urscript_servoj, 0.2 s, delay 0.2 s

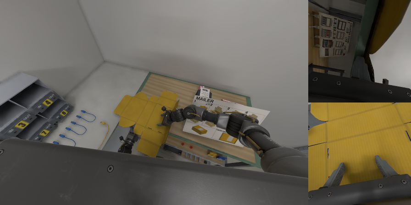R joints 47 20 -89 81 -33 -18 51, 466 -1 27, 15 56 -82, 97 -25 0, 80. L joints 1 14 -72 49 66 23 -39, 408 174 -9, 97 -26 1, -1 0 100, 0. Torso joints 903. Base. Head 7 56. Camera 117 8 787, 56 7 -83, 12 -99 0
servoj([0.8226, 0.3536, -1.5556, 1.4216, -0.5716, -0.3189, 0.8986]) # right
rq_move(70) # right
servoj([0.0131, 0.2455, -1.2636, 0.8503, 1.1605, 0.4063, -0.6753]) # left
rq_move(255) # left
set_torso([0.903])
set_base([0.000, 0.000, 0.0000])
set_head([0.1198, 0.9781])

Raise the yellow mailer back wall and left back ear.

servoj([0.8163, 0.3371, -1.5629, 1.3825, -0.5687, -0.3073, 0.8874]) # right
servoj([0.0146, 0.2769, -1.2901, 0.9268, 1.1574, 0.3511, -0.7168]) # left
set_head([0.1183, 0.9763])
